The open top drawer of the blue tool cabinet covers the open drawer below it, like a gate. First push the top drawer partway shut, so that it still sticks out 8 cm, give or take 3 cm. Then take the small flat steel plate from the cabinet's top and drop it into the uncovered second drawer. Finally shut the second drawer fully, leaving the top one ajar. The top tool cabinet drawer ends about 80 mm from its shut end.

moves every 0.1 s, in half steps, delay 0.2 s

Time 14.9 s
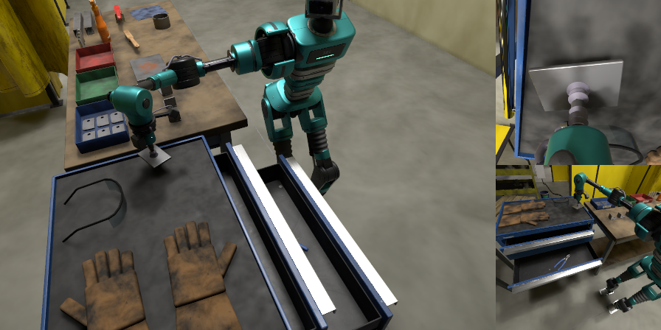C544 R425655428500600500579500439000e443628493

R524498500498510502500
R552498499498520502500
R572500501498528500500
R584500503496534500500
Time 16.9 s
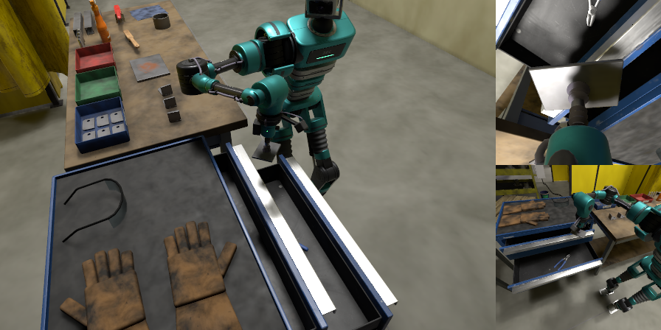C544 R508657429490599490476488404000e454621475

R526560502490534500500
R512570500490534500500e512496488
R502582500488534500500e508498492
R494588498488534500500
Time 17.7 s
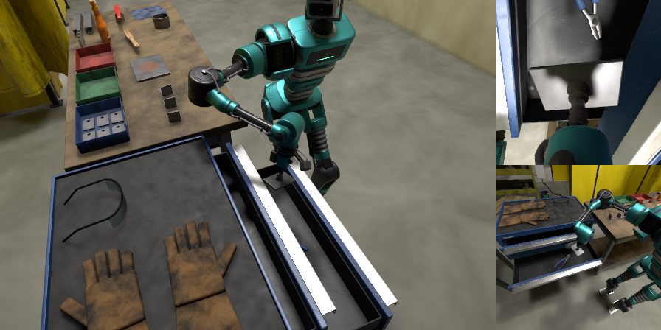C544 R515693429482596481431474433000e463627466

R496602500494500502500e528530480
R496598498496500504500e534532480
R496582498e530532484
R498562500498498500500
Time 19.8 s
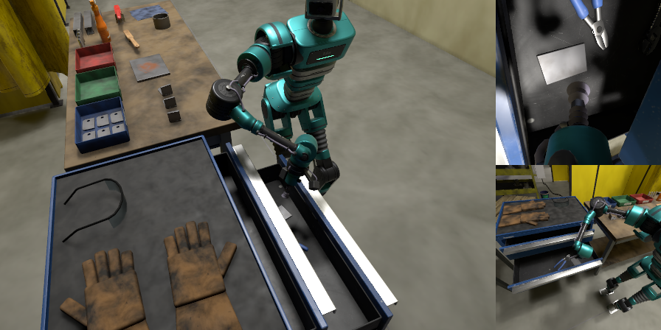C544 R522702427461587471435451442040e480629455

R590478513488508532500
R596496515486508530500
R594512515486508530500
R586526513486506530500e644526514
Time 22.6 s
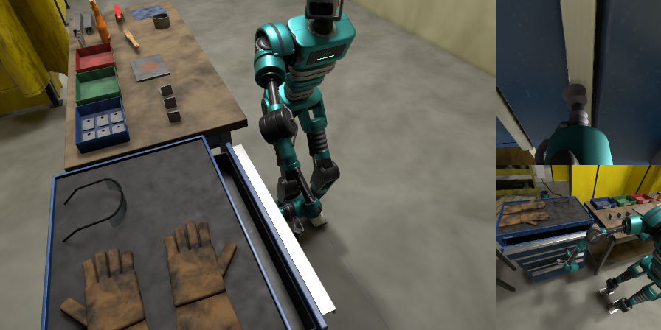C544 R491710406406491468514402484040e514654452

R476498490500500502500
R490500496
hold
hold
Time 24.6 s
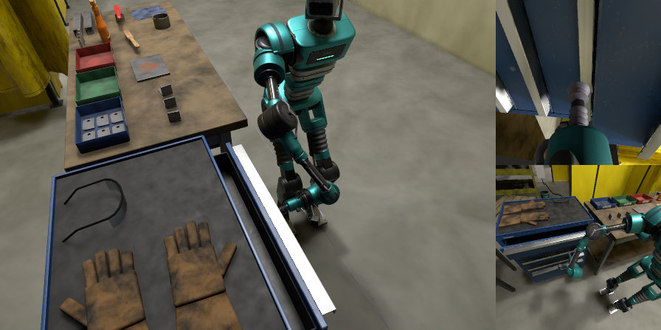C544 R509710414406514469493403477040e515647450

hold
hold
hold
hold
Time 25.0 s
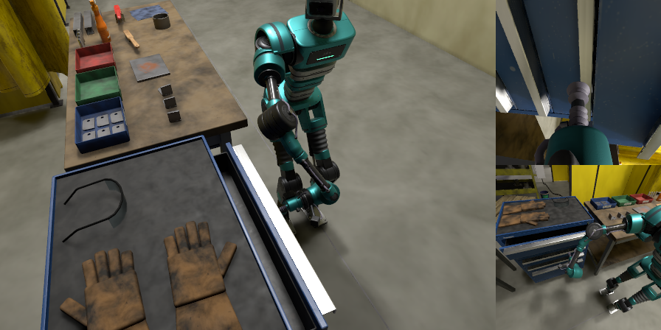C544 R509710414406514469493403477040e515647450

done
